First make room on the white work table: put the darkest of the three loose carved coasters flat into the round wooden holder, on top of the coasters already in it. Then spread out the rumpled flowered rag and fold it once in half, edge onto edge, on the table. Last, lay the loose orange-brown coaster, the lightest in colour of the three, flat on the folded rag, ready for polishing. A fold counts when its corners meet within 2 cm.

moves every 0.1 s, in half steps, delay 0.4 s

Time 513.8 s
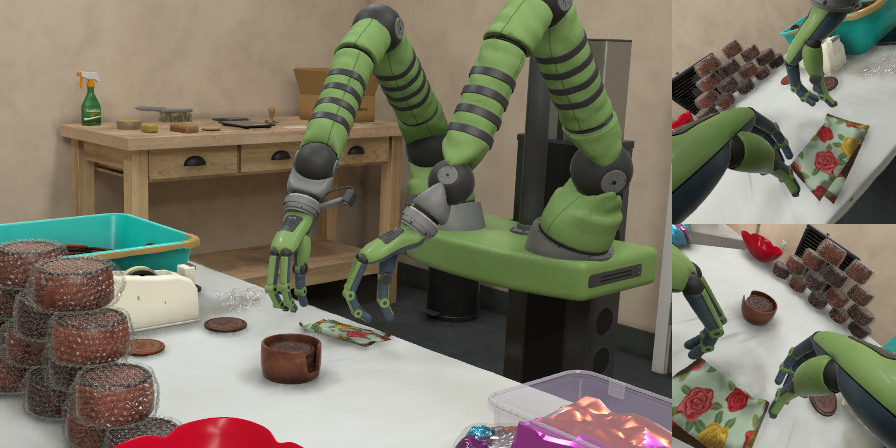C510 R488601648508600503446507416026t515521647i523562643m506562643e523483737 L522601629499600506592499539030t515482647i524436643m506437644e595469667

Le491504504
hold
hold
L502498501
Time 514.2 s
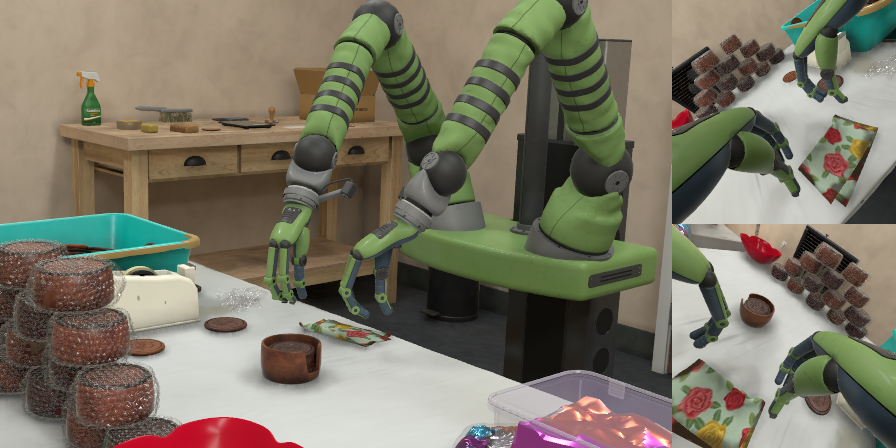C510 R487598649509600503446507416026t515521647i523562643m506562643e523481739 L521598626502600507592495539030t515482647i524436643m506437644e596470665

hold
hold
Lt510495501i500492502m500497501
Lt542475495i501472503m500479506
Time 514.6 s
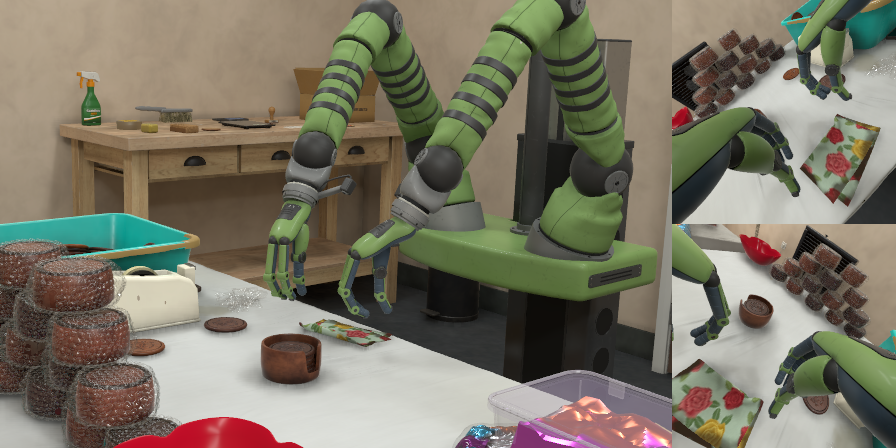C510 R487598649509600503446507416026t515521647i523562643m506562643e523481739 L521598626504600508592493539030t515482647i524436643m506437644e596470665

Lt561447477i503433492m500445507
Lt551427456i503421476m499408485
Lt512423445i502434466m498419474
Lt490448460m498455476
Lt489477481i500489489m499487490
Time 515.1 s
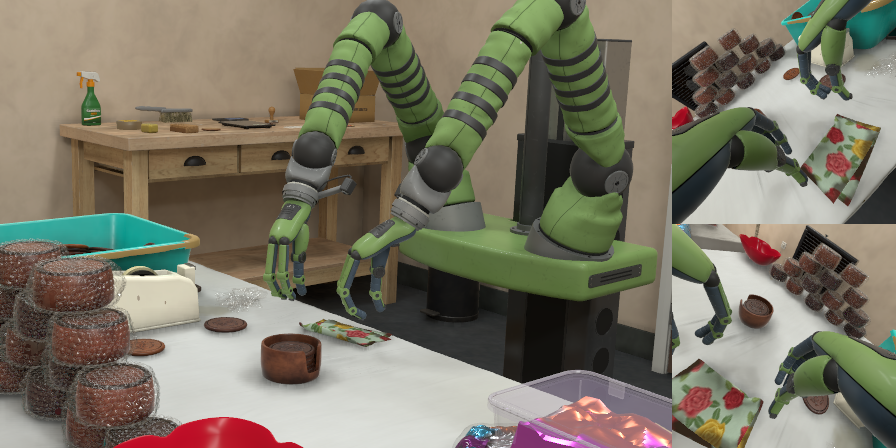C510 R487598649509600503446507416026t515521647i523562643m506562643e523481739 L521598626504600508592493539035t557459642i525405647m506413651e596470665

Lt491494497i500500501m500503502
Lt496507510i502511511m500547523
Lt486514517i502527523m501614506
Lt477521519i503532523m501627449
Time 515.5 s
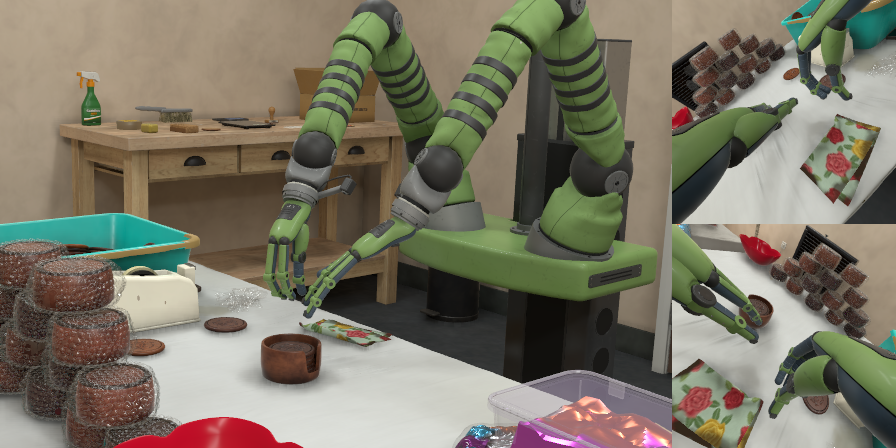C510 R487598649509600503446507416026t515521647i523562643m506562643e523481739 L521598626504600508592493539031t571383587i527340614m504334627e596470665

Lt471520512i502524515m501582422
Lt481514508i501514507m501525440
Lt490506501i499509504
Lt496502501i499506503m500499492
